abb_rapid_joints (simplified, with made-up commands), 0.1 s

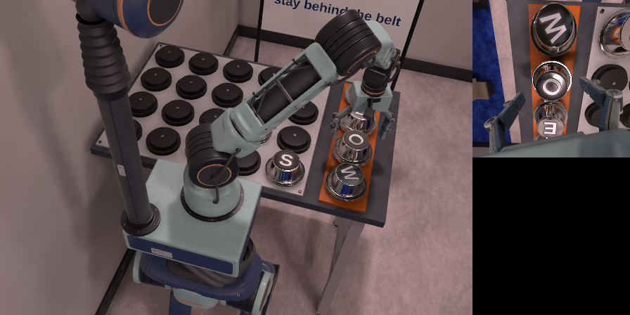R joints 66 40 36 102 -31 48 -32, 413 -318 88, 0 0 -100, -28 96 0, 126. Torso joints 359. Base. Camera -604 -212 1127, 62 15 -77, 27 -96 3
MoveAbsJ [66.3,40.0,35.6,102.3,-30.5,47.6,-32.4], v10, fine, tool0;
g_MoveTo 125.5;
Set_torso [358.7];
Set_base [0.0,0.0,0.0];

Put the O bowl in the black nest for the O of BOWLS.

MoveAbsJ [64.4,43.1,32.9,102.9,-32.7,43.6,-30.7], v200, fine, tool0;
Set_base [-0.2,0.0,0.0];
